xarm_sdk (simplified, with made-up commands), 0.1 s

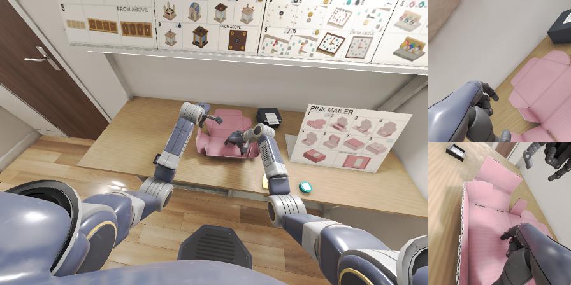R 575 -35 794, 1 1 -100, 51 86 2, 67, tips 16 -11 122, 15 99 125, 6 43 74, -10 40 66, -21 39 59. L 639 133 933, 23 9 -97, -97 14 -21, 40, tips 15 -11 114, 14 -88 121, 6 -43 74, -10 -40 65, -22 -40 58. Base. Camera 105 10 1472, 59 8 -81, 14 -99 0
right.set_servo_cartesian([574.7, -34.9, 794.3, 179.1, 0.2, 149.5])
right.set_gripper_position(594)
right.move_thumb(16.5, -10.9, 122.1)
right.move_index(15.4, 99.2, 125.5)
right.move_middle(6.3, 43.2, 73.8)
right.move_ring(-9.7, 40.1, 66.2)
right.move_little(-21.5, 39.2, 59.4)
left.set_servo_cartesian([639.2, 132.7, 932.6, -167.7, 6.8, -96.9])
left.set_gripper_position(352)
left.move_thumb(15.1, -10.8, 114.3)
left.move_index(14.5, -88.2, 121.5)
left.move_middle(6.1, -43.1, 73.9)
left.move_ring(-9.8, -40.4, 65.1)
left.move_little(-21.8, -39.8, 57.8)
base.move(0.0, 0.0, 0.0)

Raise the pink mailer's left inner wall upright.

right.set_servo_cartesian([571.1, -36.2, 785.1, 180.0, -0.1, 149.4])
right.set_gripper_position(461)
right.move_thumb(18.6, -8.8, 122.5)
right.move_index(16.3, 91.7, 127.1)
right.move_middle(6.3, 43.9, 73.2)
right.move_ring(-9.8, 40.1, 65.7)
right.move_little(-21.1, 39.0, 58.9)
left.set_servo_cartesian([656.2, 127.4, 932.7, -166.2, 10.7, -114.7])
left.set_gripper_position(434)
left.move_thumb(15.2, -2.9, 124.4)
left.move_index(14.8, -91.1, 124.8)
left.move_middle(6.1, -43.1, 74.0)
left.move_ring(-9.8, -40.5, 65.6)
left.move_little(-21.6, -39.8, 57.8)
base.move(0.0, 0.1, 0.0)
